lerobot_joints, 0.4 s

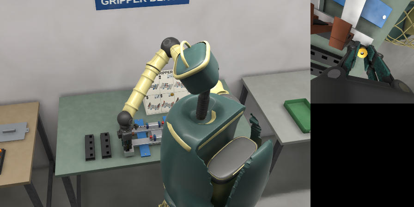R joints 98 19 54 121 79 58 -144, 519 33 96, 1 -1 -100, -91 41 -1, 23. Torso joints 834. Base. Camera -454 759 1568, 52 -51 -68, -69 -72 2
{"j1.pos": 98.2, "j2.pos": 19.2, "j3.pos": 53.8, "j4.pos": 120.8, "j5.pos": 78.5, "j6.pos": 57.8, "j7.pos": -143.5, "grip.pos": 21, "t1.pos": 834.5, "forward.pos": 0.0, "left.pos": 0.0, "turn_left.pos": 0.0}

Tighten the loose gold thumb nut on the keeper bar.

{"j1.pos": 94.5, "j2.pos": 21.3, "j3.pos": 57.3, "j4.pos": 120.6, "j5.pos": 76.4, "j6.pos": 61.8, "j7.pos": -95.7, "grip.pos": 13, "t1.pos": 836.2, "forward.pos": 0.0, "left.pos": 0.0, "turn_left.pos": 0.0}
